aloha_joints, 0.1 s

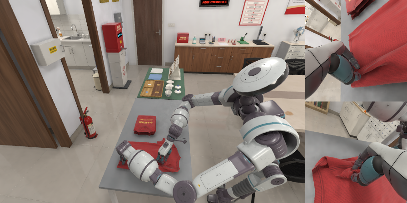R joints 78 39 -77 121 -144 58 -145, 586 58 39, 6 7 -100, 66 74 9, 12, tips 22 41 153, 30 74 155, 6 74 154. L joints 82 24 -54 69 64 -66 -46, 895 91 31, 19 20 -96, -30 94 13, 11, tips 21 -42 153, 30 -73 154, 5 -73 154. Torso joints 451. Base. Camera 544 809 1075, 13 -82 -55, -99 -14 -2
[1.433, 0.420, -0.938, 1.209, 1.119, -1.147, -0.809, 0.09, 0.021, -0.042, 0.153, 0.030, -0.073, 0.154, 0.005, -0.073, 0.154, 1.366, 0.674, -1.350, 2.103, -2.510, 1.006, -2.530, 0.10, 0.022, 0.041, 0.153, 0.030, 0.074, 0.155, 0.006, 0.074, 0.154, 0.451, 0.000, 0.000, 0.000]

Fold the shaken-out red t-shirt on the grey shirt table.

[1.441, 0.416, -0.937, 1.219, 1.115, -1.158, -0.796, 0.12, 0.021, -0.040, 0.153, 0.030, -0.076, 0.154, 0.005, -0.076, 0.154, 1.374, 0.683, -1.345, 2.121, -2.499, 1.018, -2.527, 0.13, 0.021, 0.039, 0.153, 0.030, 0.077, 0.155, 0.006, 0.077, 0.154, 0.451, 0.000, 0.000, 0.000]
